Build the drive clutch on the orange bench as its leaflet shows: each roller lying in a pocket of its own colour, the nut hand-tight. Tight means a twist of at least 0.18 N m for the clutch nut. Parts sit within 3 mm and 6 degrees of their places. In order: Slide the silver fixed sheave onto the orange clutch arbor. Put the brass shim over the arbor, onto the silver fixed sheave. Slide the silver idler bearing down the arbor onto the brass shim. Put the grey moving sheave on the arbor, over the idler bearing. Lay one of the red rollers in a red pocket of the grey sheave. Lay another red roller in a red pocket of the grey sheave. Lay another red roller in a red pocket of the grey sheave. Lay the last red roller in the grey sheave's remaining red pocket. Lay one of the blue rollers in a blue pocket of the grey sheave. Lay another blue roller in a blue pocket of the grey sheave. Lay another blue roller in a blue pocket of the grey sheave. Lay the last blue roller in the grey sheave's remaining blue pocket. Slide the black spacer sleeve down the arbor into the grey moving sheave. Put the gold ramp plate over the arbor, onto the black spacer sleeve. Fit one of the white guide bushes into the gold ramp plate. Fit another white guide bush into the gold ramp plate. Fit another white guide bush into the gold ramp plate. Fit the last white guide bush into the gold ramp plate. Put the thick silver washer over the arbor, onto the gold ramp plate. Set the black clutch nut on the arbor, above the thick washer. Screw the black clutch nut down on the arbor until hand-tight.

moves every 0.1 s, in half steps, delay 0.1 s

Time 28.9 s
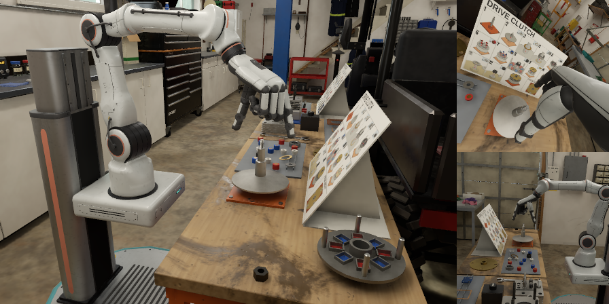C519 R521558470500600500591500459092t521488676i521642678m509562605r486558593l470556584e398498526

R517500541500470500500i500489500
R518500544500466500500i500489500
R519500546502466499500t500503498i500490499
R519500546502466499500t500509499i500490499
R518500544502466499500t500511500i500488500
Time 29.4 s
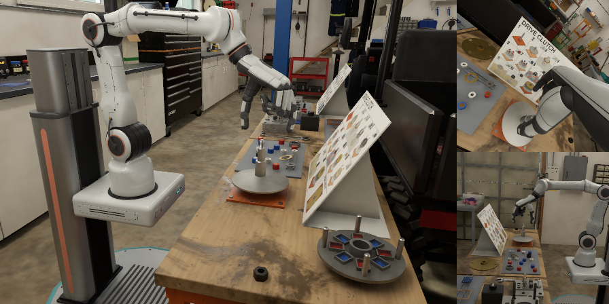C519 R525558480499600499599501484072t521501677i521625678m509562606r486558593l470556584e399497525

R518500544502466499500t500512500i500487500
R518502544502466499500t500512500i500487500
R518506543504466500500t500510500i500490500
R518512543504466500500t500510500i500496500
R517520541502466499500t500510500i500497500
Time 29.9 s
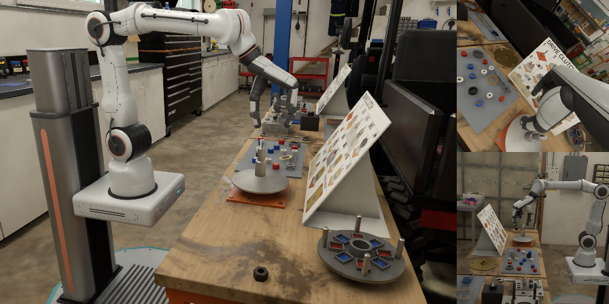C519 R531559493499600499598501519043t521520677i521605678m509562606r486558593l470556584e404496522

R517524541502466499500t500501500i500497500
R516524539502466499500t501510499i502485498m500500497r500500497l500500498
R516524539502466499500t500503500i500499500m500499500r500500501l500499500
R515526542503466501500t500510499i500494499m500500499r500500499l500500499
R514524540503466501500t499499500i498508501m500500502r500500502l500500501
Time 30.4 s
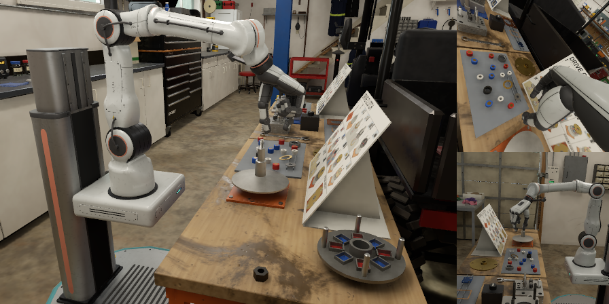C519 R535566504499600498586501550028t522530676i522598677m509561604r486557593l470555584e412496519

R516524539502466499500i499505501l500500501
R516524539502466499500
R514526540503468501500
R517526541502466499500
R517526541502466499500
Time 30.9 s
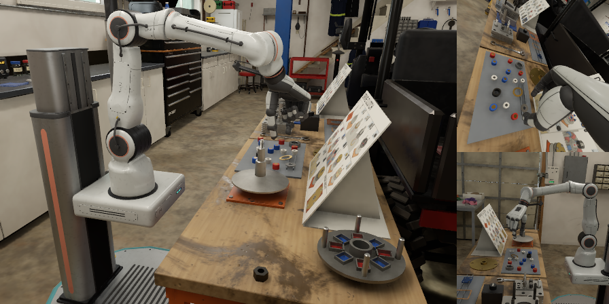C519 R540573515499600498566502575032t521530676i521604678m509562606r486557594l470555585e423496515

R514526540503468501500
R513524538503468501500
R513524538502466499500
R513524538502466499500
R515524537500468500500
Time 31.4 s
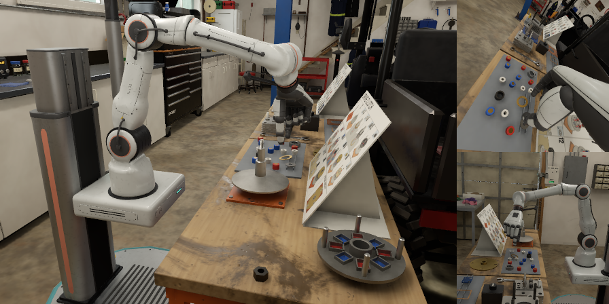C519 R544579524500600499541501591032t521529676i521604678m509562606r486557594l470555585e436498513

R512528532500474500500
R508534523503480501500
R502534510503490501500
R501530502
R497516499
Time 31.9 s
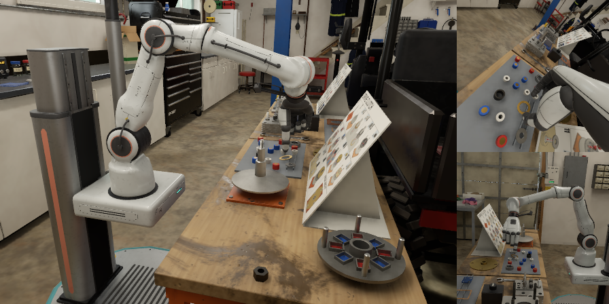C519 R548589531499600499520501598032t521529676i521604678m509562606r486557594l470555585e446502513

hold
hold
hold
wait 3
R497496499
hold
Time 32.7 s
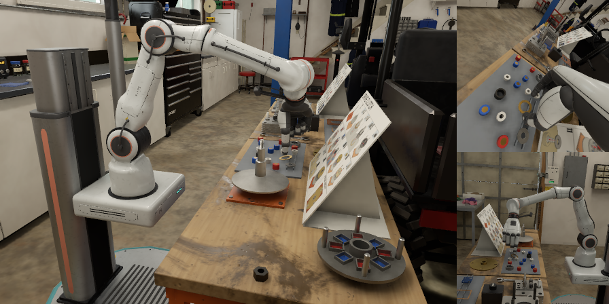C519 R547590531499600499520501598032t521529676i521604678m509562606r486557594l470555585e447502513

hold
hold
R497506499t500502500i500497499
R497514499t501508499i501491498m500500498r500500498l500501498
R500522500t500502500i500498500m500500499r500499500l501500500
R500526500t501507499i501493499m500500498r500500498l501500498
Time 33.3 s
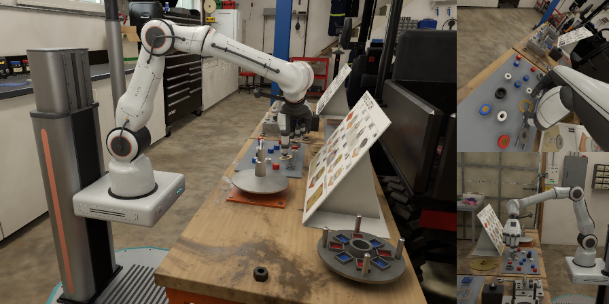C519 R547592531499600499520501598025t522534676i522598677m509562604r486557593l470556584e447502513

R498522501t500497501i500503501m500500501r500500501l500500501
R498512501i499502501l500500501
Ri499504501
R497500499
hold
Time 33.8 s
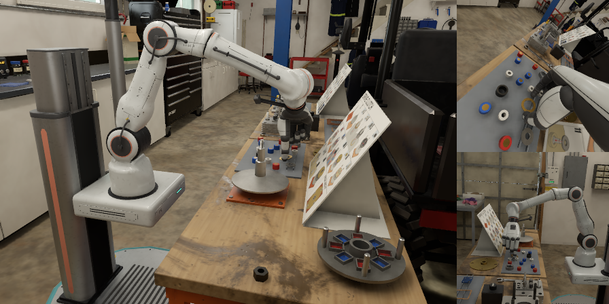C519 R548597532499600499520501598028t522532677i522601678m509561605r486557594l470555585e449503513

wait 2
R497500499
R497502499
R497504499
R499506498
R499506498
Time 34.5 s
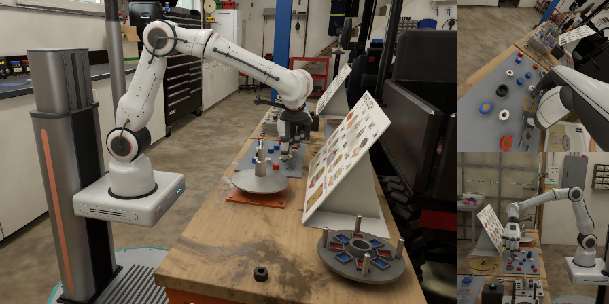C519 R547598531499600499520501598028t521532677i522601678m509561605r486557594l470555585e448503513

R497506499
R497498499
hold
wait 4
Rt500505500i500496500
Rt500506500i500495500
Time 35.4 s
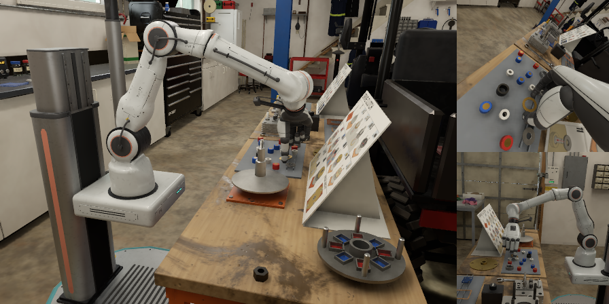C519 R548598531499600499520501598028t521532677i522601678m509561605r486557594l470555585e449503513

Rt500506500i500495500
Rt500505500i500494500
Rt500502499i500497499
Rt500505498i500493498m500500497r500500497l500500498
Rt500505498m500499495r500500496l501500496
Rt500506499r500500496
Rm500500495r500500496l501501496
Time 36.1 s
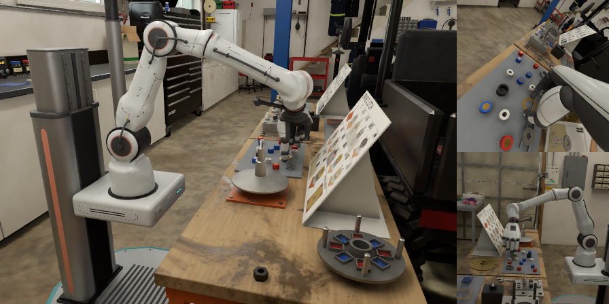C519 R548598531499600499520501598019t522538676i522595678m509561602r486557591l470555583e449503513

Rm500500496r500500496l500501497
Rm500501496r500501496l500501497
hold
Rt500505499i501494499m500501497r499501497l500501497
R497498499t500506499m500501496r499501497l500501497
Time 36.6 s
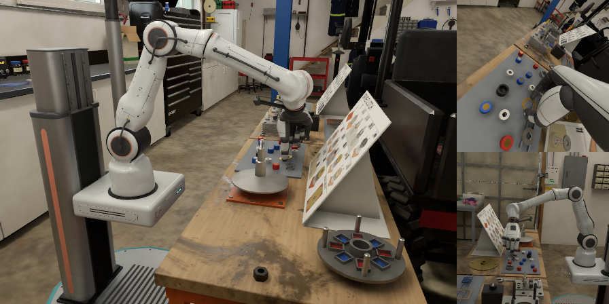C519 R547598531499600499520501598016t522540676i522594677m509562596r486558586l470557578e449503513

Ri501494499r499501496l500501497
Rt500504499i500496499m500501497r500501497l500501497
Rt500503500m500501497r500502497l500501498
Rt500502500r500501499
Rt500498500i500501500m500500502r500500502l501499502
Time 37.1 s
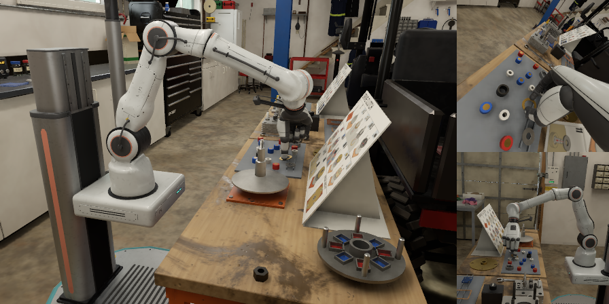C519 R547598532499600499520501598009t522546675i522589676m509563591r486559581l469559573e448503513

Rt499491501i499507501m500496506r500499505l502497504
Rt499487502i499511502m499499513r500498511l501497510
Rt499487502i499511502m499500511
R500500500t500491501i500507501m499501508
Rt500497500i500501500r500500503l500500502
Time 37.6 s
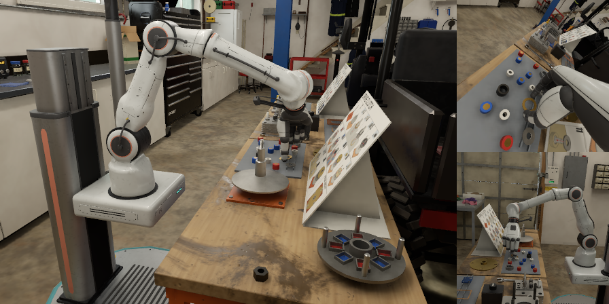C519 R547598531499600499520501598022t521536676i521598678m509561599r486557589l470555580e449503513

Rt500500499m500500503r500500502l500500502
Rt500501500
R497492499m500501501
R497484499
R497474499
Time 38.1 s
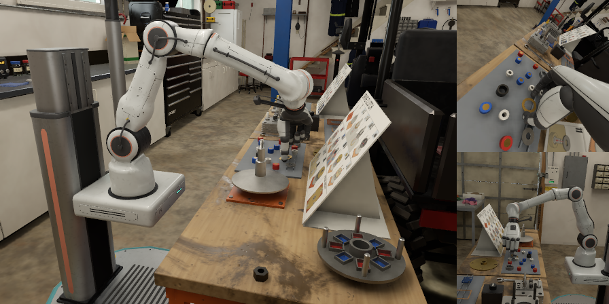C519 R548597531499600499520501598028t521532677i522602678m509562605r486557594l470555585e449503513

R497468499
R498472501
R500482500
R497492499
hold
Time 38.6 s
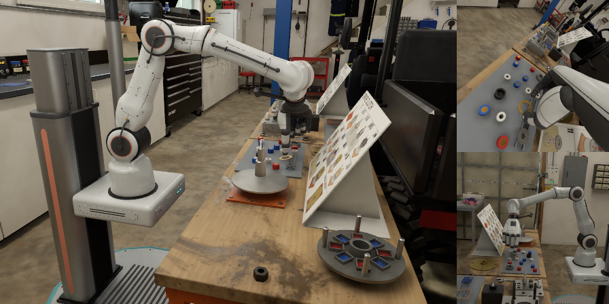C519 R548591532499600499520501598028t521532677i522602678m509562605r486557594l470555585e447502513

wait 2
Rt500499500i500501500
Rt500489502i499513502
Rt500472502i499528502
Rt501464500i500540498
Rt500466497i501528497
